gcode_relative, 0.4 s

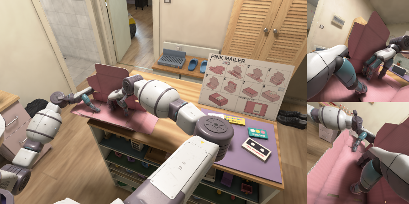R 715 133 912, 0 1 -100, 15 99 1, 79, tips 20 6 153, 30 105 155, 6 107 154. L 732 249 930, 4 -91 -41, -92 13 -38, 98, tips 23 2 153, 30 -116 155, 6 -118 154. Base. Camera 126 -342 1649, 67 29 -68, 38 -93 -3

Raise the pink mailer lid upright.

T1 G91 G1 X0.0 Y0.0 Z0.0 A0.0 B0.0 C0.0 S78.8
T2 G91 G1 X-1.6 Y-3.6 Z-23.4 A1.6 B-4.1 C-2.3 S99.7
T2 M100 (thumb) -2.1 0.5 0.5
T2 M100 (index) -0.6 -1.3 0.3
